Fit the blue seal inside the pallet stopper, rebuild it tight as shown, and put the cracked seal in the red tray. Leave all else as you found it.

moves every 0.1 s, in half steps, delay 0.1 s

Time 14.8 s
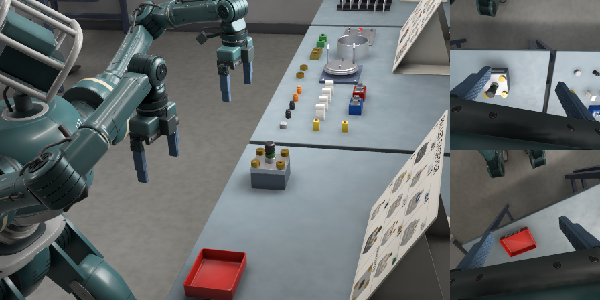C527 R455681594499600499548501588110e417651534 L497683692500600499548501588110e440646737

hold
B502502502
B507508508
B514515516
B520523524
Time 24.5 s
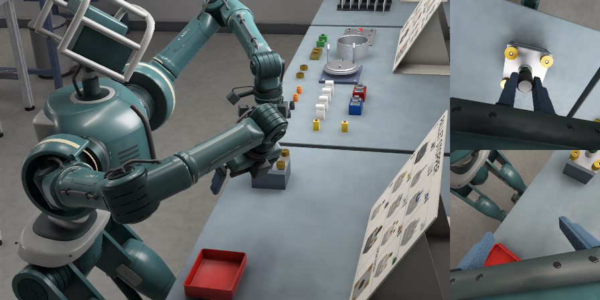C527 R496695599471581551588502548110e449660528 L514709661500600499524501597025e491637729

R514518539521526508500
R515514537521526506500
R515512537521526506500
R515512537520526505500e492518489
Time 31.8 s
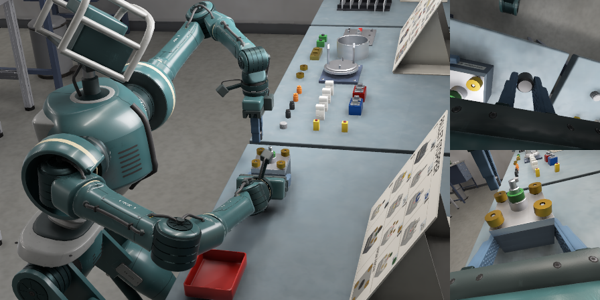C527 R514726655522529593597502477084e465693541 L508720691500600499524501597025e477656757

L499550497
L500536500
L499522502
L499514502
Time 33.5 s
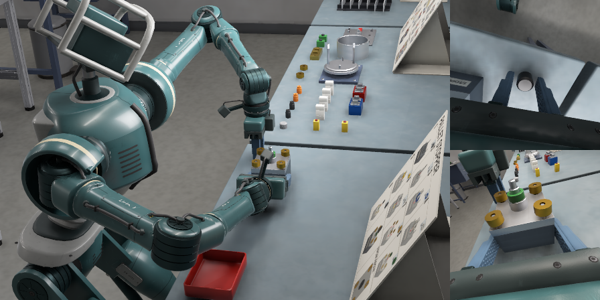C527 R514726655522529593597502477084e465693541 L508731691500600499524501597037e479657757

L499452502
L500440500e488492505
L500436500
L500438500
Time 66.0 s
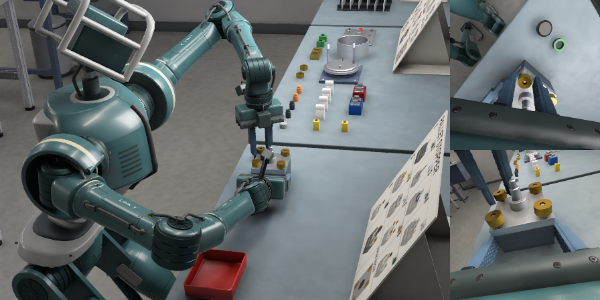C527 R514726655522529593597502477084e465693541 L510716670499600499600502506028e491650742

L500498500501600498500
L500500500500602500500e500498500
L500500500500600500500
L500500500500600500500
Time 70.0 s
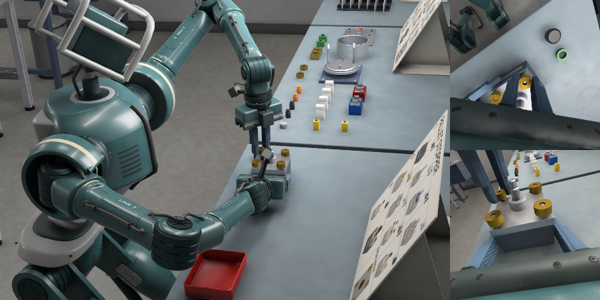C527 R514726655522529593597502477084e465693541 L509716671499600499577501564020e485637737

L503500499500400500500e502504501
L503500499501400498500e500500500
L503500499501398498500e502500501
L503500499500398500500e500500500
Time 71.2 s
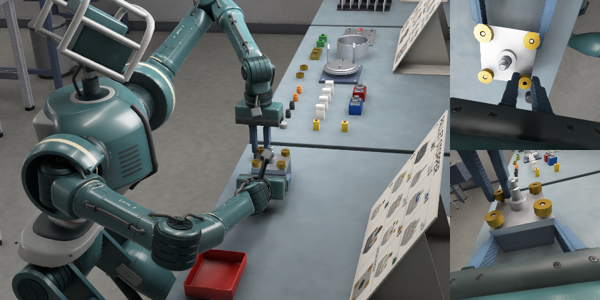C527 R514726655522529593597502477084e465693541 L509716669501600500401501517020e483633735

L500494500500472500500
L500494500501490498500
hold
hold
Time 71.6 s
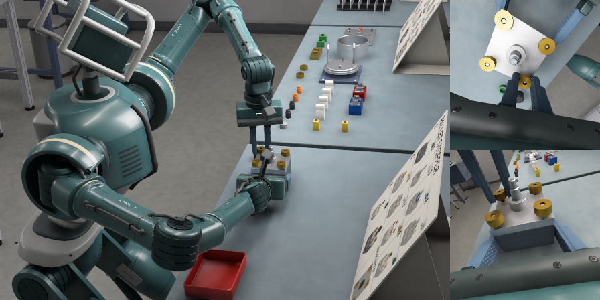C527 R514726655522529593597502477084e464693541 L509716668501600500400501497020e483633734

L502498501500500500515
L500500500500500500508
hold
L500502500500504500500
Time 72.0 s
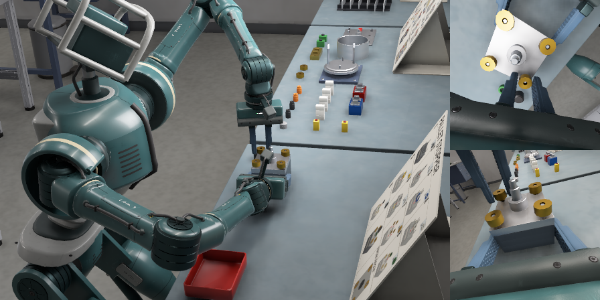C527 R514726655522529593597502477084e465693541 L509715668501600500400501497028e483633734

L500502500500522500500
L500500500500544500500
L499500502500570500500
L497500501500590500500
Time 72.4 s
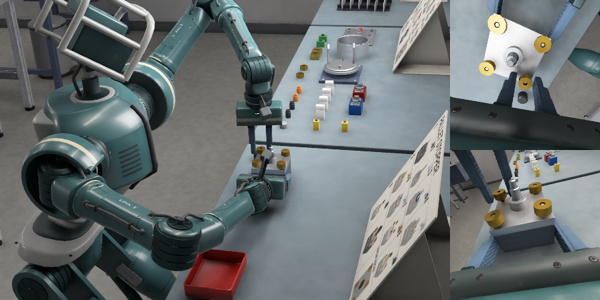C527 R514726655522529593597502477084e465693541 L509716669501600500402501522028e484635736

L498502499500598500500e515528514
L500500500500600500500
L501500503500600500500
L500500500500600500500
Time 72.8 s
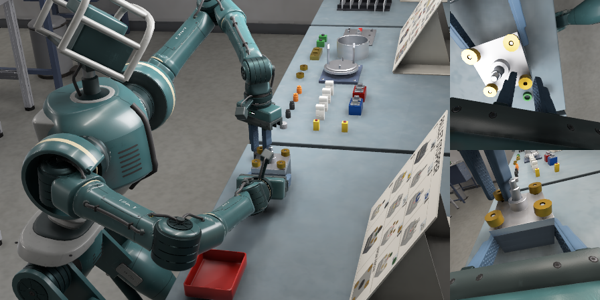C527 R514726655522529593597502477084e465693541 L508716669501600499444501583028e487641739

L500500500500600500500e512524508
L500500500500600500500
L500500500500600500500
L500500500501600498500e509520505
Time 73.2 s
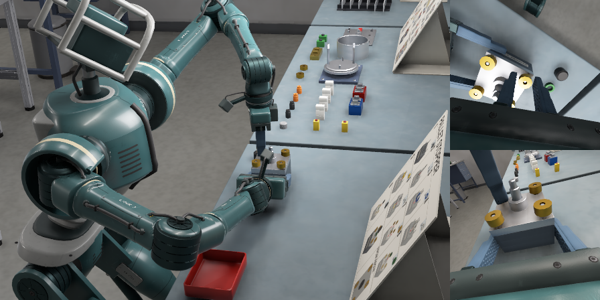C527 R514726655522529593597502477084e465693541 L509716670500600499517501599028e489645740

L500500500500600500500
L500500500500600500500
L500500500500600500500
L498500499500600500500e510518503
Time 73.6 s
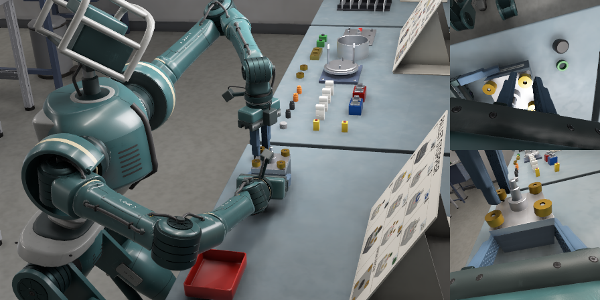C527 R514726655522529593597502477084e465693541 L510716670500600499580501560028e490648741

L501500498500600500500
L500500500500600500500e501500498
L500500500500600500500
L500500500501600498500
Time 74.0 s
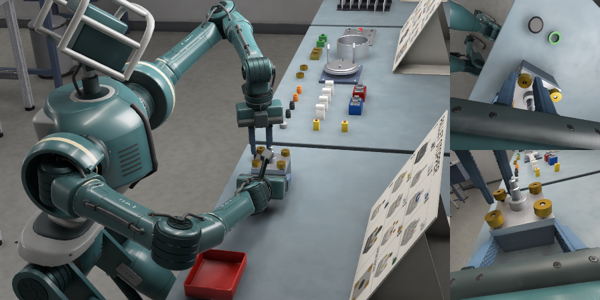C527 R514726655522529593597502477084e465693541 L510716670499600500599501487028e491650742

L500500500500600500500e498500499
L498500499500600500500
L500498500500602500500
L500500500500602500500e500496500
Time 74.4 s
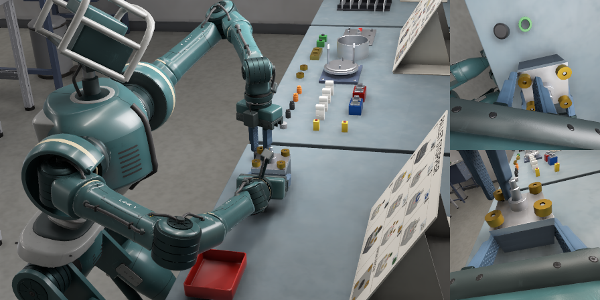C527 R514726655522529593597502477084e465693541 L510716669499600501562501422028e491651742

L500500500500600500500
L500500500500598500500
L500500500500598500500e500502500
L500500500500602500500e496492498
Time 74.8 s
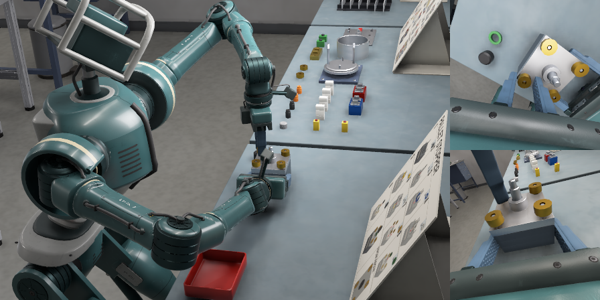C527 R514726655522529593597502477084e465693541 L510716669499600501491501400028e491651742

L500500500500602500500
L500500500500596500500
L500500500500578500500
L500500500500558500472
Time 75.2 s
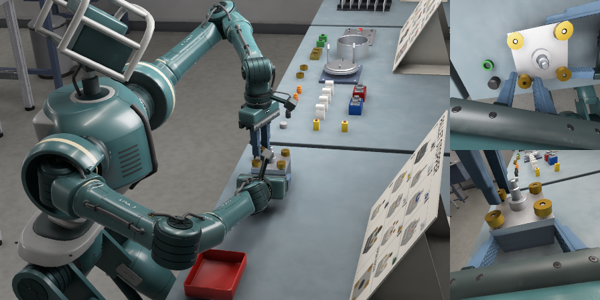C527 R514726655522529593597502477084e465693541 L509716668500600501426501432028e492651742

L500500500500530500500
hold
hold
L500500500500500500500
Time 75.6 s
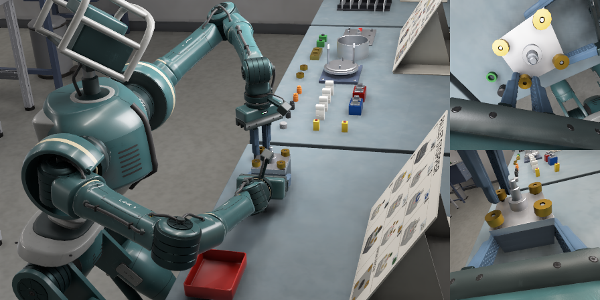C527 R514726655522529593597502477084e465693541 L509716668501600501415501448020e492651742

hold
hold
L500500500500478500500
L500500500500454500500
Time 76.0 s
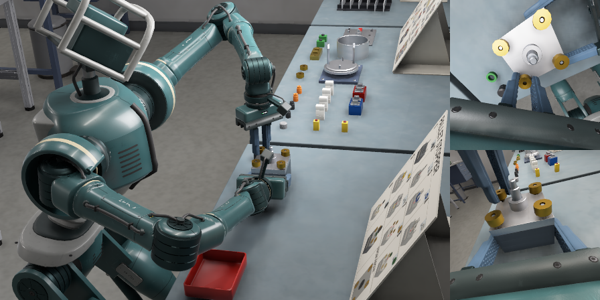C527 R514726655522529593597502477084e465693541 L509716668501600501418501443020e492651742

L499500502500430500500
L499500502500410500500e495494502
L499500502500402500500
L499500502500400500500
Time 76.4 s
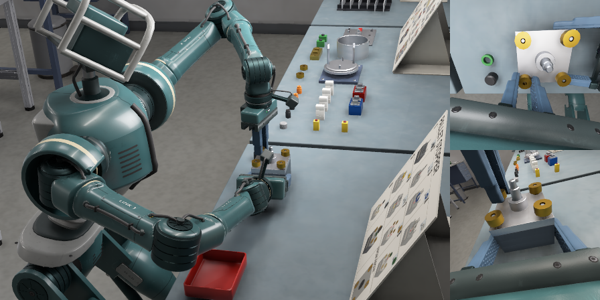C527 R514726655522529593597502477084e465693541 L510716669500600501468501405020e491649741

L499500502500398500500
L497500501500400500500
L498500499500402500500e496486496
L498500499500400500500
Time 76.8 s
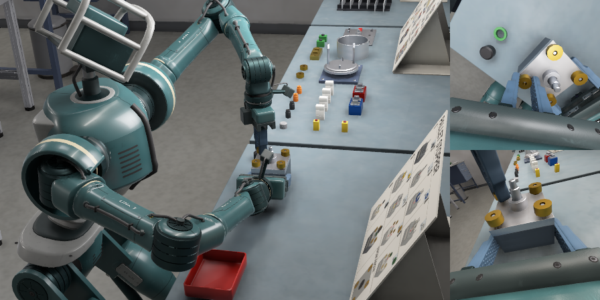C527 R514726655522529593597502477084e464693541 L510716669499600501543501410020e489645740

L499500497500400500500
L499500497500400500500
L499500497500400500500
L499500497500400500500e491482491
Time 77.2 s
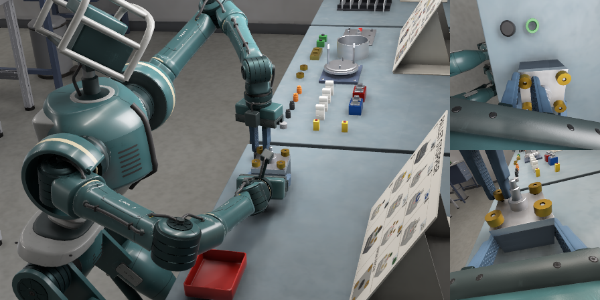C527 R514726655522529593597502477084e464693541 L510715670499600500594501465020e487640738

L501500498500400500500
L501500498500400500500
L501500498500400500500e498492495
L501500498500400500500e501498498
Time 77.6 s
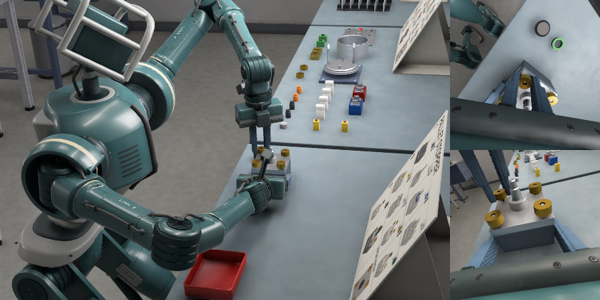C527 R514726655522529593597502477084e465693541 L509715670499600500592501540020e485637737

L501500498498400499500e502504501
L501500498500400500500e500500500
L501500498500398500500e502504501
L501500498501400498500e501498498
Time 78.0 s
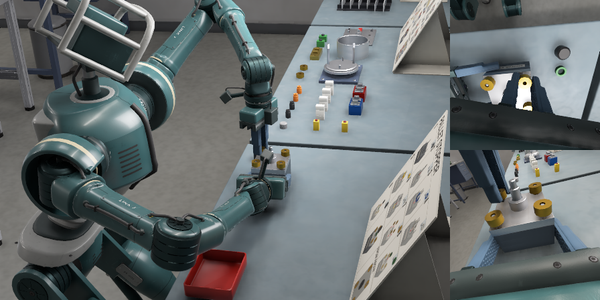C527 R514726655522529593597502477084e465693541 L509715670499600499538501592020e485637737

L503500499498400499500e501502503
L503500499498400499500e500500500
L502500501500400500500e501504503
L502500501500400500500e498498499
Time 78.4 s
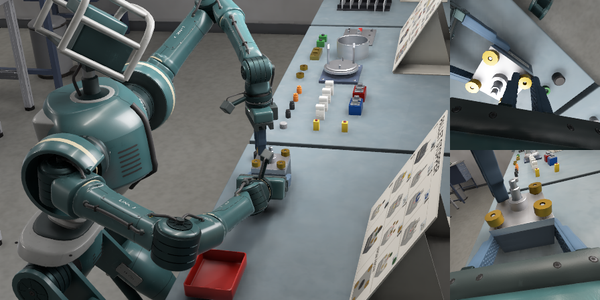C527 R514726655522529593597502477084e465693541 L508715670500600499463501593020e485637737

L502498501500400500500e498498499
L502498501501400498500e499498497
L502498501501400498500
L500498500500402500500
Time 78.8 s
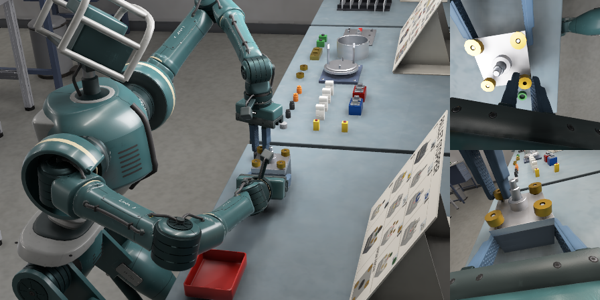C527 R514726655522529593597502476084e464693541 L508715669501600500409501542020e484636736

L500496500500420500500
L500496500500444500500e493488492
L500498500500470500500
hold
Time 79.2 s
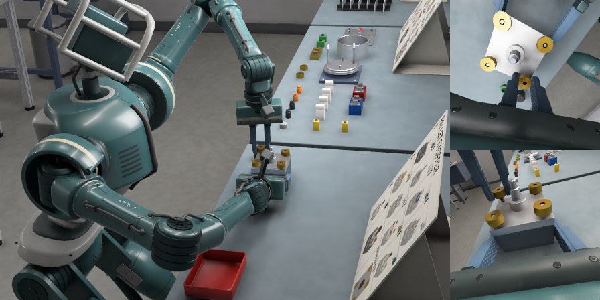C527 R514726655522529593597502477084e465693541 L509715669501600500400501498020e482632734

hold
hold
hold
hold
L498500499
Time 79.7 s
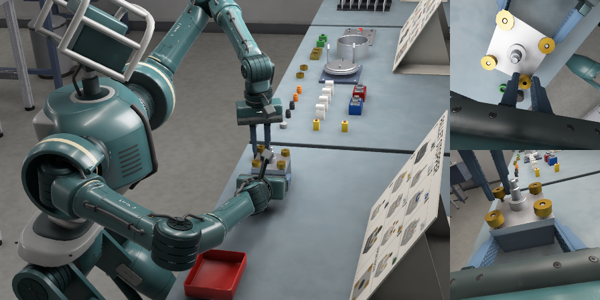C527 R514726655522529593597502477084e464693541 L509715669501600500400501498020e482632734

hold
hold
hold
L500494500
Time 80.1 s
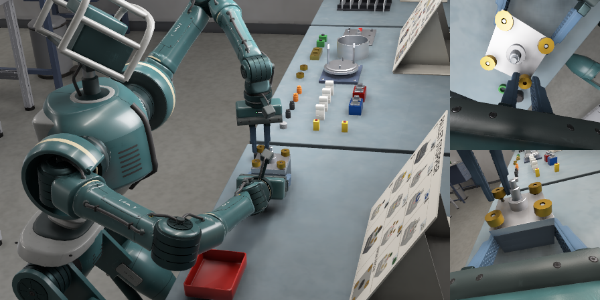C527 R514726655522529593597502477084e464693541 L509715668501600500400501498020e482632734

L500486500
L500478500
L504476504
L523480516
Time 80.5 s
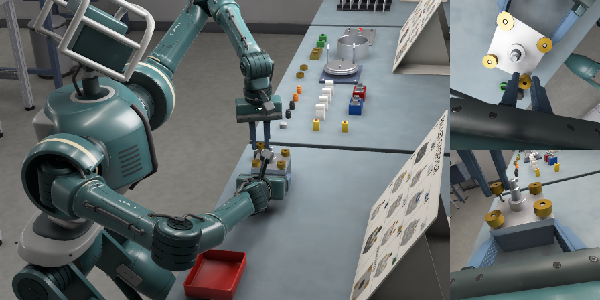C527 R514726655522529593597502477084e465693541 L509711669501600500400501498020e481631735

L543488531
L554498539
L559504543
L562506545
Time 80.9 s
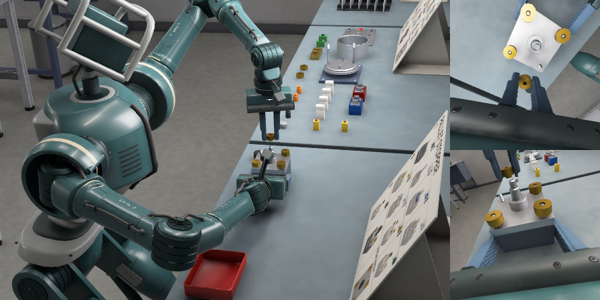C527 R514726655522529593597502477084e465693541 L518709675501600500400501498020e481635739

L565508544
L557516538
L545526530
L525542517
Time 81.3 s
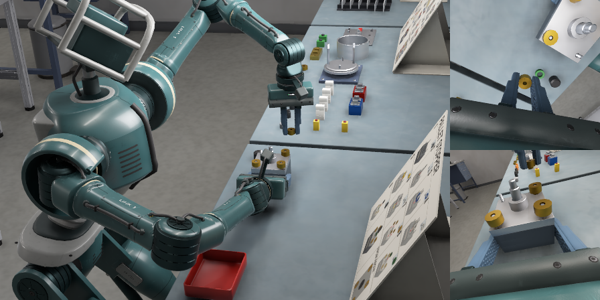C527 R514726655522529593597502477084e465693541 L531712684500600500400500498020e485639740

L507556504
L500558500e518522500
L498554499
L497540501
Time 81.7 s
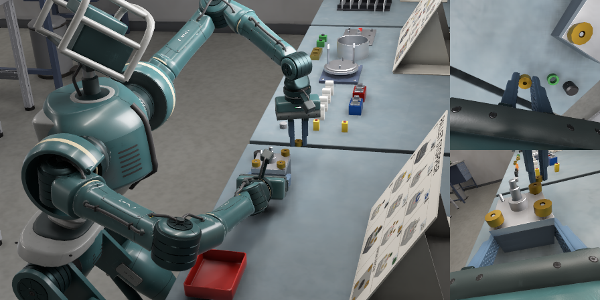C527 R514726655522529593597502477084e465693541 L534724686501600500400501498020e488643740

L499524502
L500512500
L500508500
hold
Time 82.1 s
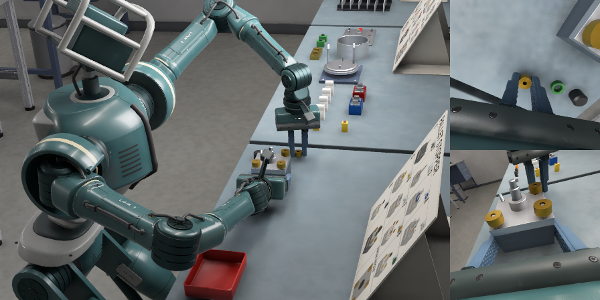C527 R514726655522529593597502477084e465693541 L533729686501600500400501498020e489645739

hold
hold
L500500500500500500515
L500500500500500500510
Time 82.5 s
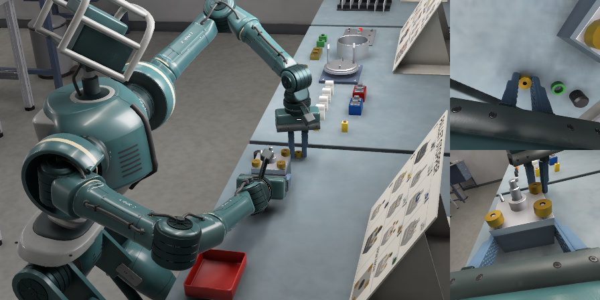C527 R514726655522529593597502477084e465693541 L533729686501600500400501498020e489645739

hold
hold
hold
hold
